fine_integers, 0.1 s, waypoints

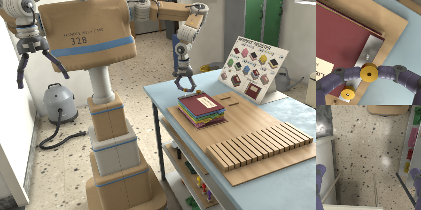R 470 -217 395, 0 0 -100, 0 100 0, 126, tips 0 -74 146, 0 74 147. L 240 404 103, 0 0 -100, -88 -47 0, 19, tips 0 19 129, 0 -16 130. Base. Camera 1374 -109 679, -85 26 -46, 34 93 -10
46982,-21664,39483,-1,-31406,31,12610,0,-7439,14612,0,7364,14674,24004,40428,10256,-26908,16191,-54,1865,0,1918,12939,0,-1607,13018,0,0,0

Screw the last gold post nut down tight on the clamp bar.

47104,-21661,39415,-1,-31408,10,12610,0,-7436,14613,0,7360,14675,24839,39448,9542,-26924,16193,-14,442,0,1433,12690,0,-775,12539,-58,3,1
